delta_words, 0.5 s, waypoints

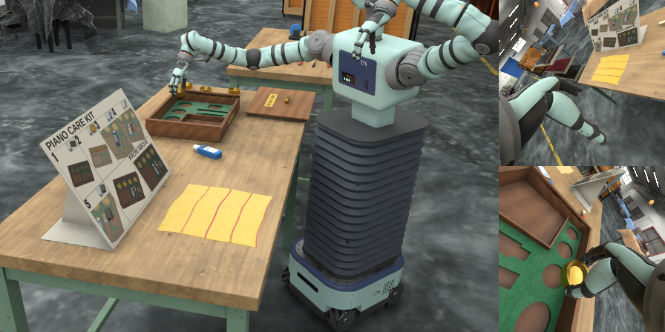R -256 621 1883, -8 100 4, -42 0 -91, 49, tips 14 9 105, 18 70 105, 3 70 105. L 341 322 1374, -1 100 0, 65 1 76, 81, tips 13 10 103, 18 -89 104, 3 -90 105. Base. Camera 725, 2 45 89, 100 -4 0

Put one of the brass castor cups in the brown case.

R right 4 down 14 near 14 ccw 4 close 15t500517498i500489499m500494499 L right 0 B500500500
